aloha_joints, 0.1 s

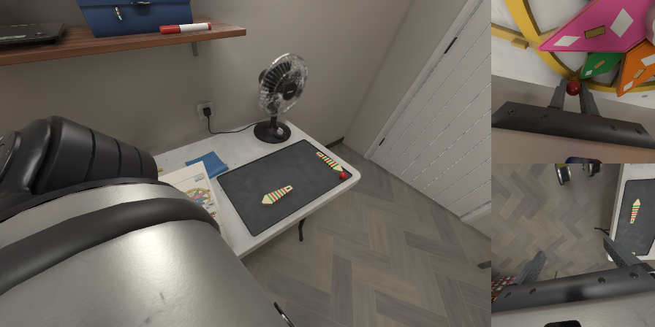R joints 104 32 -68 102 -71 115 -104, 385 -120 1201, 0 0 -100, 0 100 0, 110. L joints 124 126 -142 48 82 -35 18, 2 796 772, 6 42 -91, -99 15 0, 25. Torso joints 460. Base. Head 49 46. Camera 93 60 1334, 46 52 -72, 75 -66 0
[2.167, 2.206, -2.486, 0.833, 1.432, -0.617, 0.309, 0.22, 1.808, 0.564, -1.194, 1.773, -1.245, 2.009, -1.821, 1.00, 0.460, 0.000, 0.000, 0.000, 0.849, 0.800]

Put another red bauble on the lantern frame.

[2.193, 2.205, -2.501, 0.810, 1.435, -0.616, 0.292, 0.00, 1.808, 0.561, -1.195, 1.772, -1.246, 2.010, -1.819, 1.00, 0.460, 0.000, 0.000, 0.000, 0.848, 0.800]
